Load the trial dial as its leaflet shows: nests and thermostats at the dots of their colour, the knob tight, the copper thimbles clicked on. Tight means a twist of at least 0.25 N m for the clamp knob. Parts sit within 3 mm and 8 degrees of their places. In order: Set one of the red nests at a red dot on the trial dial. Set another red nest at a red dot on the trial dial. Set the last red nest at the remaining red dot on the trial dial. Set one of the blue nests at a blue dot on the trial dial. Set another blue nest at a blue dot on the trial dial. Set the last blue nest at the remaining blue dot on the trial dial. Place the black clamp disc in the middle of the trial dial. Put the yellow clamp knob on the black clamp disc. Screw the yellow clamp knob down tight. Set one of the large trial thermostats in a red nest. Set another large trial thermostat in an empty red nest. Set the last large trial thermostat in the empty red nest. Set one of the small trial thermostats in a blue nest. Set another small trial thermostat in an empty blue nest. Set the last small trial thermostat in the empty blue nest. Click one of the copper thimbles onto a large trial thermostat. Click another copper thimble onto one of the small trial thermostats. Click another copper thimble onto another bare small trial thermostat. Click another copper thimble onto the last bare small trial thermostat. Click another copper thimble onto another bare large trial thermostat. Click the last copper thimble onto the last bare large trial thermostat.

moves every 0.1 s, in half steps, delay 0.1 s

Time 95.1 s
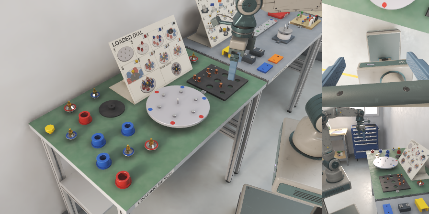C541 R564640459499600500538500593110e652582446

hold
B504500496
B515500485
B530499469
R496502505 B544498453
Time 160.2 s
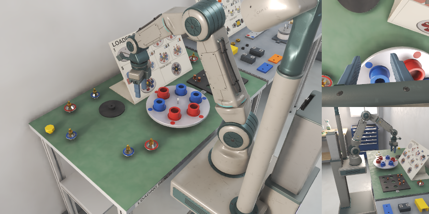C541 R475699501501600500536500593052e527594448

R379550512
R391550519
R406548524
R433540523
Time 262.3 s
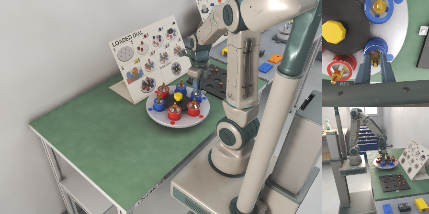C541 R542699508500600500555500584016e558584442

hold
R500500500498500499510
hold
hold
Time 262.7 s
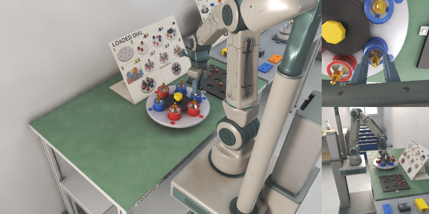C541 R542699508500600500555500584026e558584442

hold
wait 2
R500478500
R504458506
R519448537
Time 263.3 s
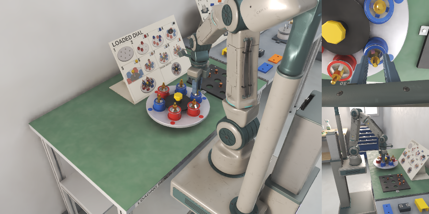C541 R542696508500600500555500584026e560584440

R534458572
R547480602499502502500
R554502614
R557520617
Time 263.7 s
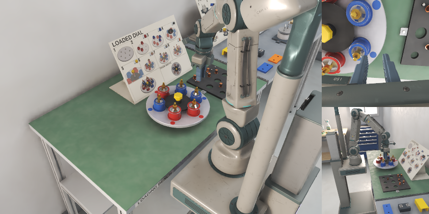C541 R549689523500600500555501583026e555586451

R557530617e464544606
R558536616e474552609
R556538615e486560610
R556544615
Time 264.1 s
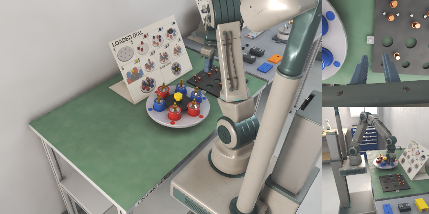C541 R561695547500600499555501583026e550597473

R555546612
R549548603
R542546589
R529538563
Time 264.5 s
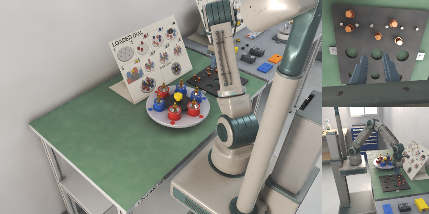C541 R572704569500600499555501583026e553611493

R518530539
R508516517
hold
hold
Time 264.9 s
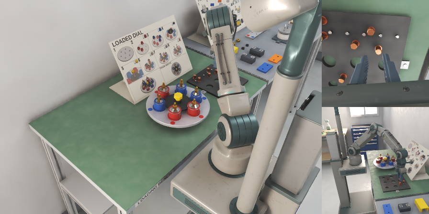C541 R576710576500600499555501583026e555616498

hold
hold
R500522504
R500542509
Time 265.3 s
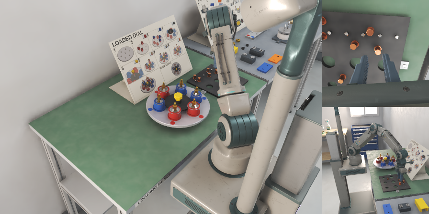C541 R576710576500600500555500583026e555617498

R501548507
R501536503500500500497
R501518498
R500506500500500500477
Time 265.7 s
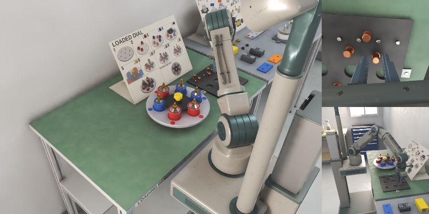C541 R576718577500600500555501583023e555620501

hold
R500500500
hold
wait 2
R499474497
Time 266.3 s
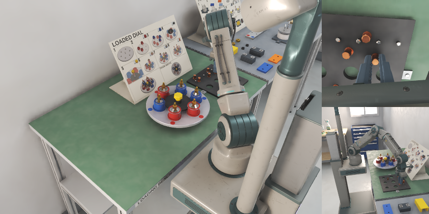C541 R576719577500600500555501583012e555620501

R496444489
R484418462
R469412427e478422422
R457418400e474412401
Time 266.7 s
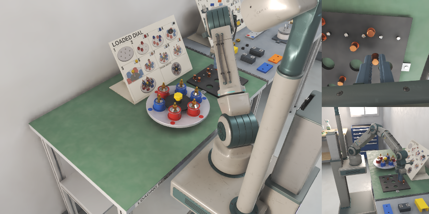C541 R574707572500600500555500583012e553610491

R451432384e481416389
R450448377
R447456374
R446462371
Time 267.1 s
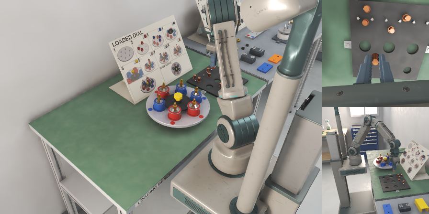C541 R564694549500600500555500583012e551594468

R447468369
R445474368
R445476368
R443480367
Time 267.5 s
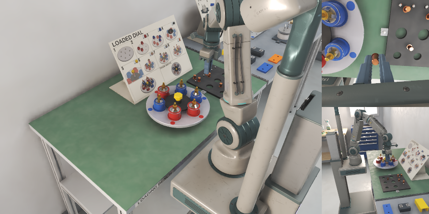C541 R552688523500600500555500583012e559584443

R445484368
R450490377
R456496391
R466504419498498499500
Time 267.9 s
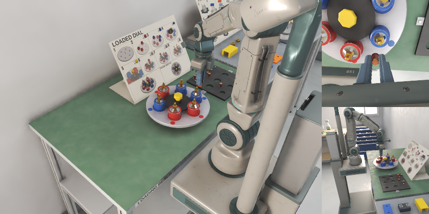C541 R541685497500600500555500583012e573583425

R476508446
R488508473500500500500
hold
hold
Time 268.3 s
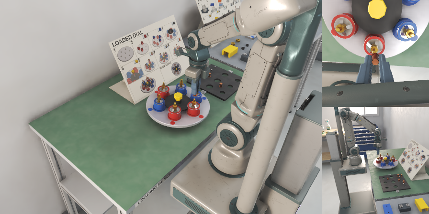C541 R537686487500600500555500583012e576583422

hold
hold
R497504501
R497508501
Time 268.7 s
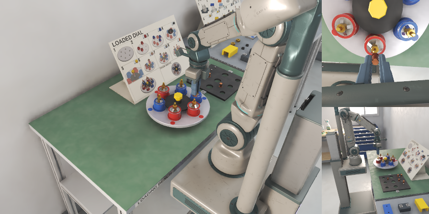C541 R537686487500600500555500583012e576583422

R497512501
R497512501
R497512501
R500512500
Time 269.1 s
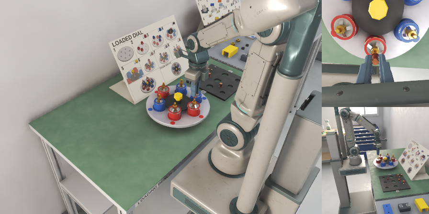C541 R537688488500600500555500583012e575583424

R500512500
R500512500
R500512500
R501510498
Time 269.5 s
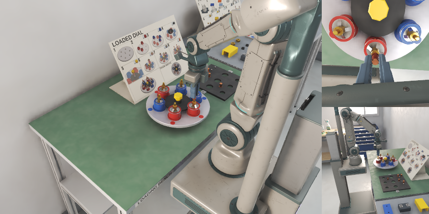C541 R536691488500600500555500584012e573583425

R500514500
R500514500
R500512500
R500510500
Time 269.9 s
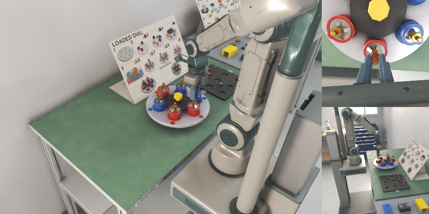C541 R537693487500600500555500583012e572583426

R500510500
R500514500
hold
hold
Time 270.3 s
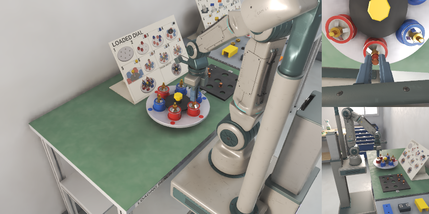C541 R537694487500600500555500583012e572582426

R500508500498500499510
R500504500
hold
R500496500
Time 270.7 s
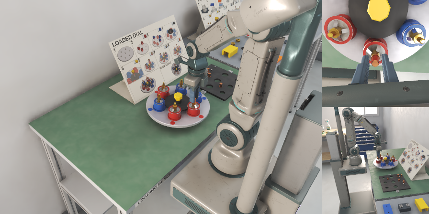C541 R537695487500600500555500583022e571583427

hold
hold
hold
hold
R501476503500500500505
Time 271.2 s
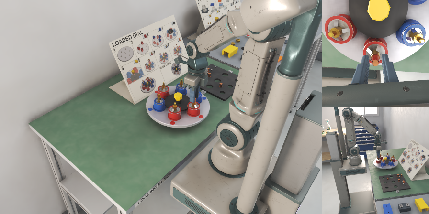C541 R537694488500600500555500583022e571583427

R507450510
R524432535
R541436564
R556466591500500500500
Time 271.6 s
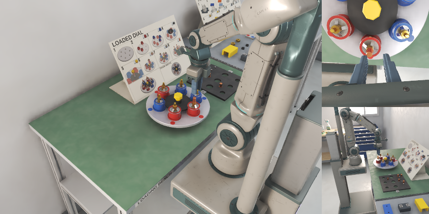C541 R541683494500600500555500583027e574583424

R566500602
R570528603
R570540603
R569552601
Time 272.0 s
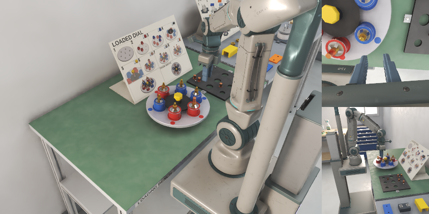C541 R555686515500600499555501584027e563583439

R567558600
R566564597
R563568594
R556568582
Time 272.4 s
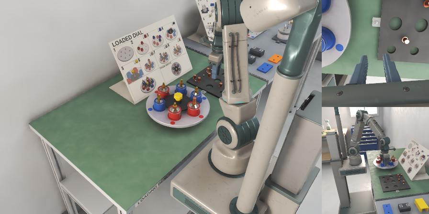C541 R569698534500600499555501584027e553591463

R546562569
R533550550
R521536531
R509520515
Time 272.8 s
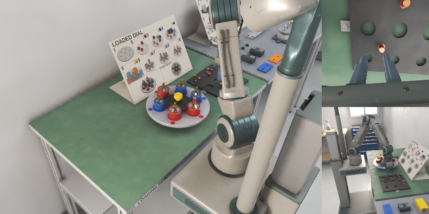C541 R576708545500600499555501584027e553599477

hold
hold
hold
R501524503
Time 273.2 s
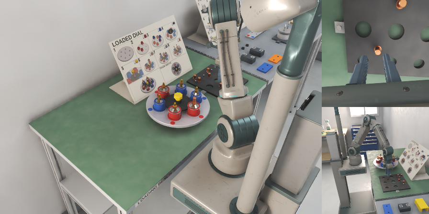C541 R577709546500600500555500584027e553599478

R504544506
R504550506
R501536503500500500495
R500518500
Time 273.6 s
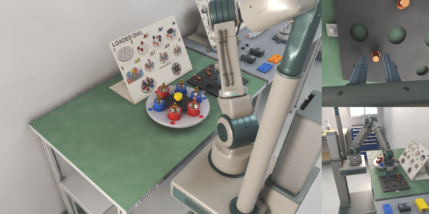C541 R577718547500600500555500584025e553603483

R500506500
hold
R500500500500500500478
hold
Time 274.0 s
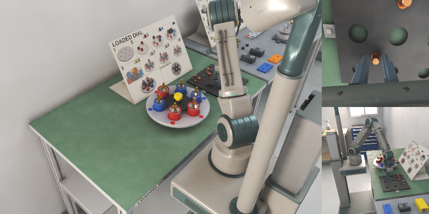C541 R577719547500600500555500584012e553603484

R500500500
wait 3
R497474497e492490483
R490448489e490474463
R466424463
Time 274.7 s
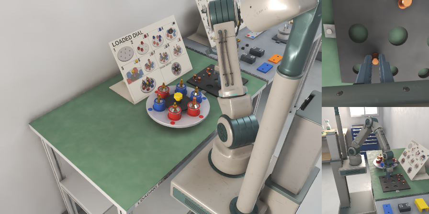C541 R577716546500600500555500584012e552601480

R444416438
R426418419
R421426412
R416434408
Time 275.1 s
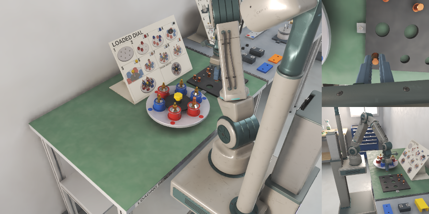C541 R565699533500600500555500584012e552589459

R414440407
R418448409
R426460419
R446478439
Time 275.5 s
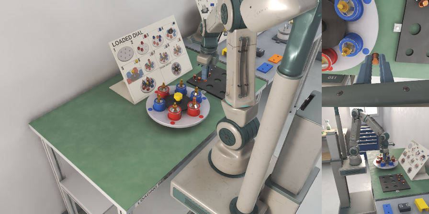C541 R548687515500600500555500584012e561583439

R461492459
R480500480
R492502492500500500500
hold
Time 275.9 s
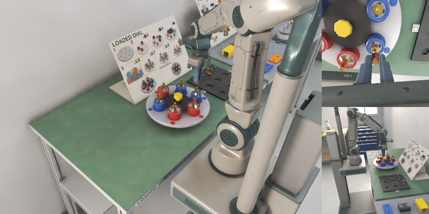C541 R541686508500600500555500583012e564583435

hold
hold
R502504501
R504508502
R502510501
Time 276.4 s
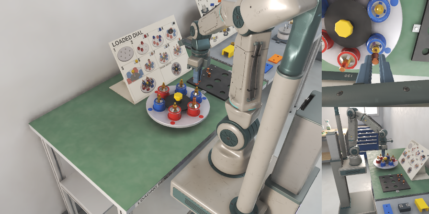C541 R541686508500600500555500583012e563583436

R502510501
R500510500
R500510500
R500510500
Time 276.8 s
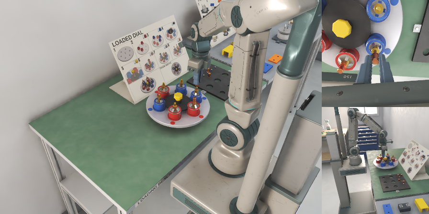C541 R542688508500600500555500583012e562583437

R500510500
R500512500
R500512500
R500510500
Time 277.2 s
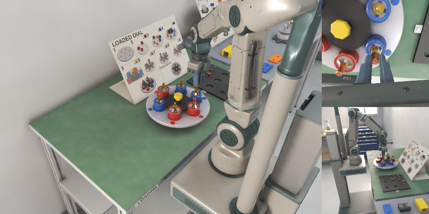C541 R541691508500600500555500584012e561583438

R500512500
R500512500
R500510500
R500510500
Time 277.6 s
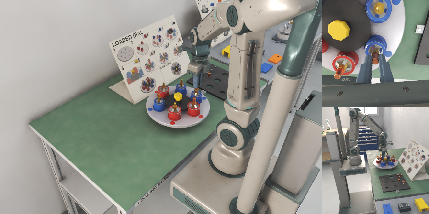C541 R541693508500600500555500583012e560584439

R500510500
R500510500
R500514500
hold
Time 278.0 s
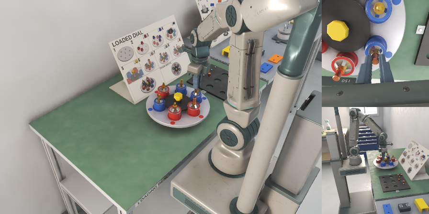C541 R542694508500600500555500583012e560584439

R500514500
hold
hold
R500508500500500500510
R500504500
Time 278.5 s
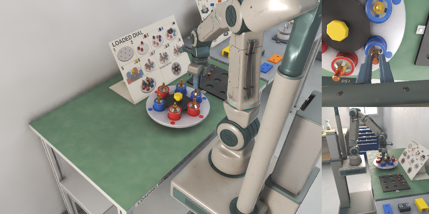C541 R542694508500600500555500583012e560584439

hold
R500496500
hold
hold
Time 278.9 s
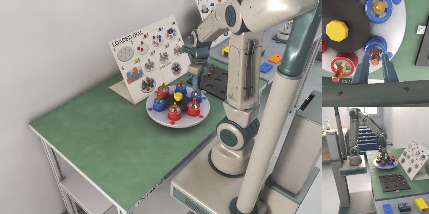C541 R542694508500600500555500583022e560584439

hold
hold
R503470503500500500505
R505442513
R519430550500502500500
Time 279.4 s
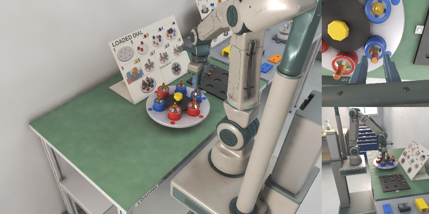C541 R542689509500600501555500583027e562583437

R534444587498506499500
R542482617498508499500
R547518626500508500500
R549546627500508500500
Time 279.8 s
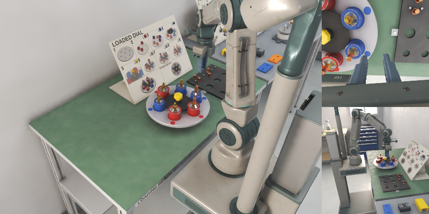C541 R550683530500600500559500581027e553587450

R550560623500510500500
R550570619502510501500
R546576614503508499500e477572621
R541578604503506499500e486576610
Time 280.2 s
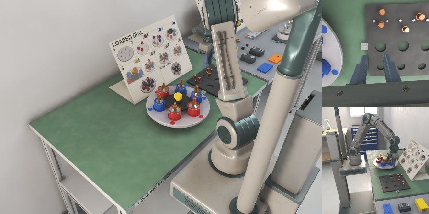C541 R560696554500600499564501577027e546599476

R535576590502506501500
R524562563502504501500
R515544540
R505524518
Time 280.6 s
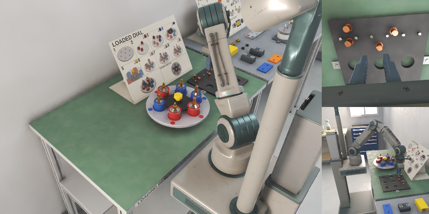C541 R566709568500600499566501575027e547611491

R501510507
hold
hold
R500520500
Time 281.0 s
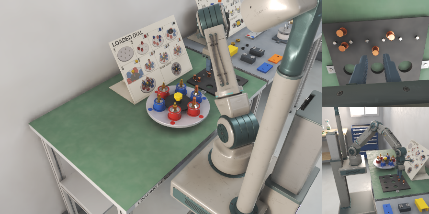C541 R566710569500600500566500575027e547612492

R500540500
R498548499
R500536500500500500495
R500518500
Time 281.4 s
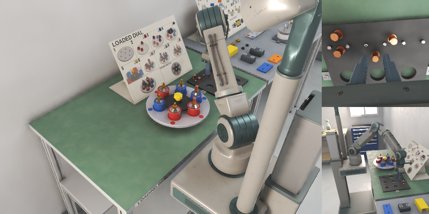C541 R566718569500600500566500575023e546615495

R500506500
hold
R498500499500500500478
hold
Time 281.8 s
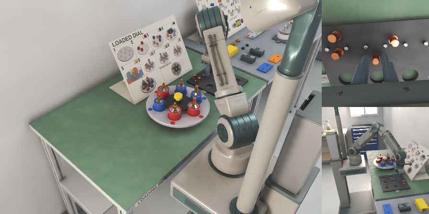C541 R566719569500600500566500575012e546615495

R500500500
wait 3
R499476497
R494450493
R475424472
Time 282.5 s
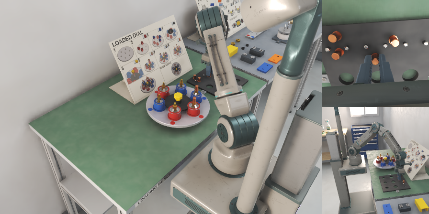C541 R566716569500600500566500575012e546613493

R455416447
R437418426
R429428414e479438405
R424440409
